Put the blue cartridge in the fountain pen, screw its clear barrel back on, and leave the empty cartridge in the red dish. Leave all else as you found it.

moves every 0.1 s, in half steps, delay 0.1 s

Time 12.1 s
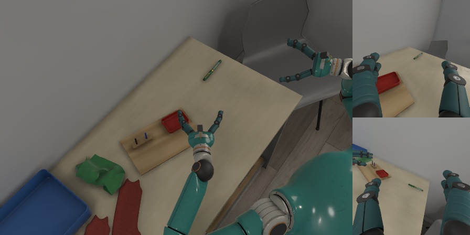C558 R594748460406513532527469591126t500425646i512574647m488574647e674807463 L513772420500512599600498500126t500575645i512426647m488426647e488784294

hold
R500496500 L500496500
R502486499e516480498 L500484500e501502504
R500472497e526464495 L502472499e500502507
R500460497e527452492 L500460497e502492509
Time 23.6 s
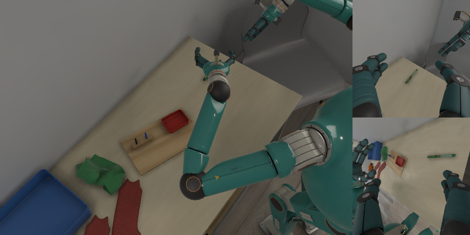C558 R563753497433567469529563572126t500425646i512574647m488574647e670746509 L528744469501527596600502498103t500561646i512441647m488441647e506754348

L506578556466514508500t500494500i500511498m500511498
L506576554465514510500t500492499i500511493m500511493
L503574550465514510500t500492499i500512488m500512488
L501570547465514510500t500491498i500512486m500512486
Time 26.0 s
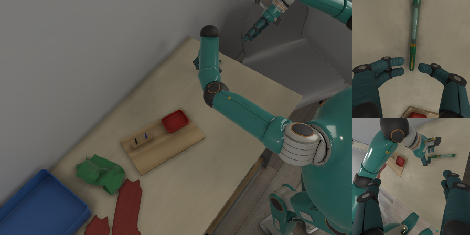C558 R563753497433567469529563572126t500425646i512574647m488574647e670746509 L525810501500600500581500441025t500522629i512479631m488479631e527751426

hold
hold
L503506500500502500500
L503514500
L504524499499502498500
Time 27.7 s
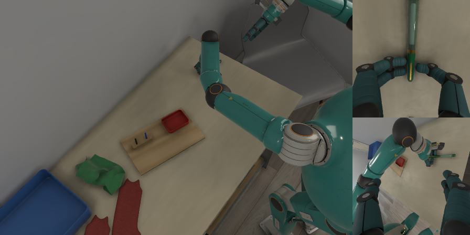C558 R563753497433567469529563572126t500425646i512574647m488574647e670746509 L526817501500600500580500440016t500516629i512484630m488484630e529754427

Lt500498500
Lt500502500i500500501m500505500
Lt500499499i500501499m500501499
Lt500493496i500506497m500505497
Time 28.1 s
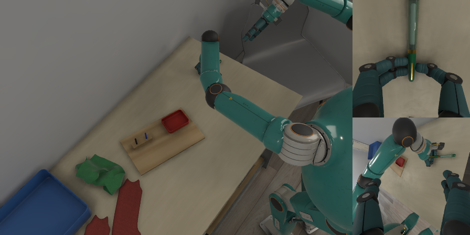C558 R563753497433567469529563572126t500425646i512574647m488574647e670746509 L526817501500600500580499440012t500516629i512487631m488488630e529754427

Lt500487493i500510495m500508495
Lt500487492i500511495m500509495
Rt500504500i500496500m500496500 L500498500t500487493i500511495m500511495
R497500500t500512500i500488500m500488500 L500492500503500500500
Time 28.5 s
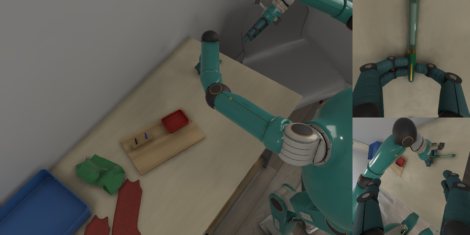C558 R563753497433567469529563572126t500425646i512574647m488574647e670746509 L526818501500600500580499440008t500514628i512488630m488488629e529754427

R494502499t500512500 L500484500507498500500
R490504497t500510499i500489499m500489499 L497480500515496496500i500512494
R488506497t500507500i500489500m500489500 L497480500522494493500
R486506498t500506500i500489500m500489500 L499484498530492490500
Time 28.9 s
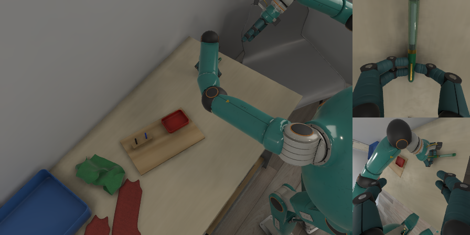C558 R562753497433567469529563572103t500439646i512559647m488559647e669746509 L526814501502600507581503441008t500513628i512488630m488488630e526754424

R483506498t500505500i500488500m500488500 L498490497534490489500
R483506498t500506500i500489500m500489500 L498494497534490489500e462530434
R485506497t500507500i500488500m500488500 L497494500534490489500
R486506498500498500500t500508500i500488500m500488500 L497496500534488489500
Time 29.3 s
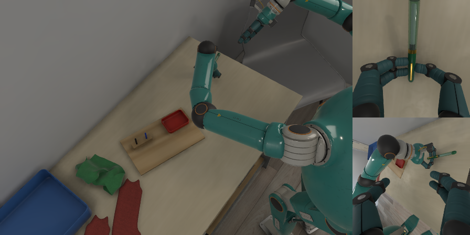C558 R558755496433567468529563572085t500445646i512547647m488547647e666746509 L526812501507596529585510448008t500513628i512488630m488488630e517758410

R486506498t500509500i500488500m500488500 L497496500533488487500
R486508498t500509500i500488500m500488500 L499498498533488487500
R484508499t500509500i500488500m500488500 L497498500533488487500
R483508498t500509500i500488500m500488500 L498500501533488487500
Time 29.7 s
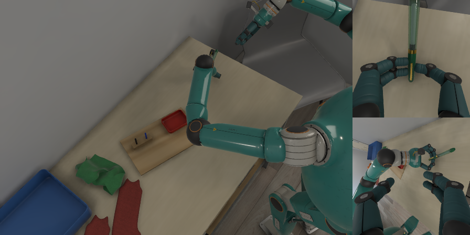C558 R555756496433567468528563572061t500455646i512533647m488533647e663747508 L526811502511585552590514458008t500513628i512488630m488488630e512764397

R483506498499500498500t500512500i500494500m500494500 L498502501533488487500
R483506498t500512500i500495500m500495500 L498504501532486486500
R485506497t500512500 L497502502531486484500
R485508497t500503499i500496499m500496499 L498504504531484484500
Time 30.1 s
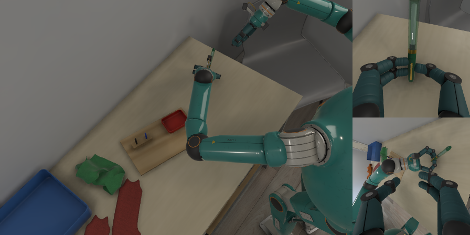C558 R552757495434567467529563572038t500468646i512523647m488523647e659747507 L525811503512569572595514471008t500513628i512488630m488488630e511771386

R486508498t500513496i500488497m500488497 L500504503529484482500
R486506498t500503499i500498499m500498499 L500504500528484481500
R485506497t500513496i500492497m500492497 L500504500525484480500
R485508497t500499502i500506502m500506502 L502506499523482477500
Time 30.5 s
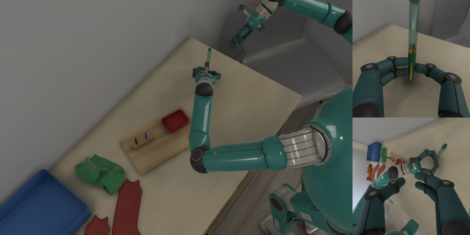C558 R548759494434567467529563572020t500479644i512516645m488516645e657747506 L525811504510548587599505486008t500513628i512488630m488488630e515780379

R484510499 L505504496520482474500
R484508499 L510500490515482473500
R485508497 L512494483511482471500t500489494i500512493m500512494
R485508497i500501500m500501500 L516482475506484468500
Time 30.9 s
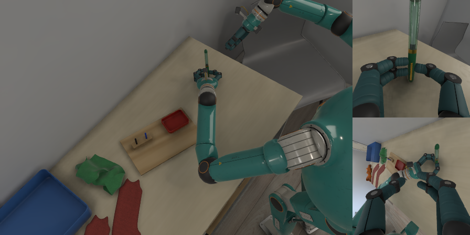C558 R545761494434567467529563572025t500478645i512520647m488520647e654747505 L526810502506534594599487499008t500513628i512488630m488488630e522791373

R486506495502498499500 L520470467500486467500
R486508495 L522462460493488468500
R486510495500500500500 L523458457487490467500
R486510498 L526454455483494468500
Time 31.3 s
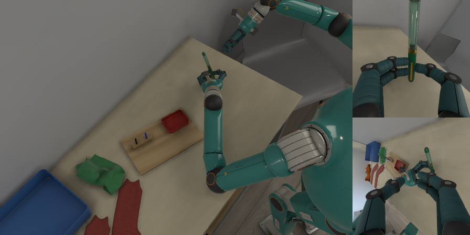C558 R542763493434568467528563573025t500478646i512521647m488521647e651747504 L530803495504534594593464509008t500514628i512488630m488489630e529798367

R488510497 L525452453480496470500
R486508495 L523452454478498471500
R486510495 L524456459476502473500
R486510495 L522460466474504472500
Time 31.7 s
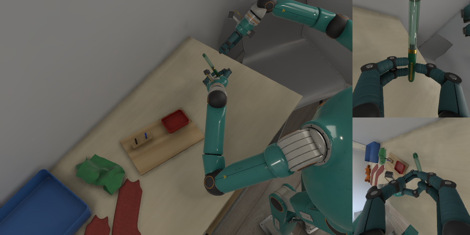C558 R539765492434568467528563572025t500478646i512521647m488521647e648748502 L535793485510546588582446519008t500514628i512488630m488489630e527797365

R488512494 L517464469472504474500
R489510496 L513470475474504477500
R490510497 L510478480476506478500
R493508498 L505484486481504485500e487480520
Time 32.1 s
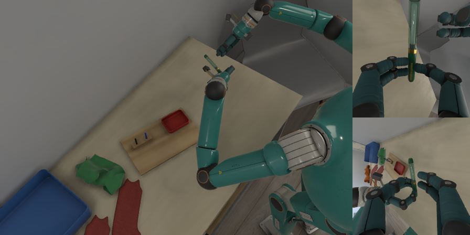C558 R536767491434568467528563572025t500478646i512521647m488521647e646749501 L539786478523559578572436528008t500514628i512488630m488489630e520789367

R496506498 L504488492487504490500e494490515
L502496496494502495500e496496508
hold
L500500500
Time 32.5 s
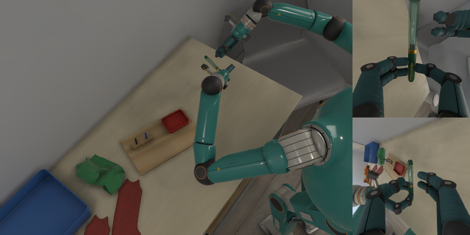C558 R536768491434568467529563572025t500478646i512521647m488521647e646749501 L540785476528563572568434532008t500514628i512488630m488489630e518786370

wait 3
L500500500
hold
hold
B500501501
B500504503
Lt500489495i500512492m500511493 B499507506
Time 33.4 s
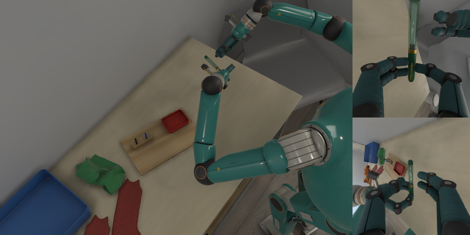C558 R536768491434568467528563572025t500478646i512521647m488521647e645749501 L540785476528563572568434532008t500514628i512488630m488489630e518786370

B498511510
B498515513
B498519516
Lt500487493 B498522519
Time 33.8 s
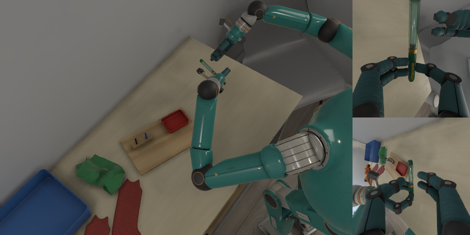C558 R529768485435568465526563573026t500478646i512521647m488521647e639749498 L534785471526563573567434534008t500514630i512489629m488489629e515786364

B497525522
R499500498 B497528525
B497530527
B496532528
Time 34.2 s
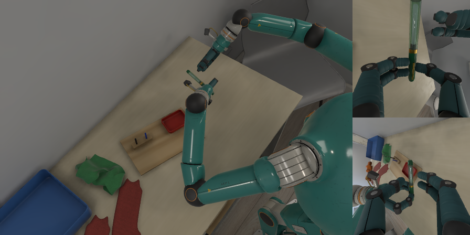C558 R515768471437568461522563575026t500478646i512521647m488521647e623749491 L520785457521563574565434538008t500515630i512489629m488490629e508786349

Lt500487491i500510494m500509495 B495535530
B495536532
B496537533
B496538534
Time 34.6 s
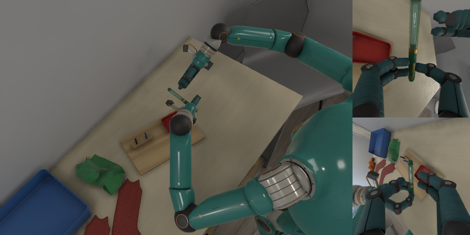C558 R496768449441568456515563576026t500478646i512521647m488521647e602749479 L503785436515563576561434543008t500514630i512489629m488490629e500786328

B495539534
B495539534
B495539534
B495538534
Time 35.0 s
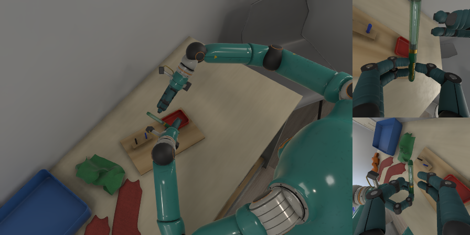C558 R476768423446568450507563578026t500478646i512521647m488521647e579749463 L485785411507563577556434549008t500514630i512489629m488490629e493786303

B495537533
B496535531
B496534530
Lt500486490i500510495m500509496 B496532528
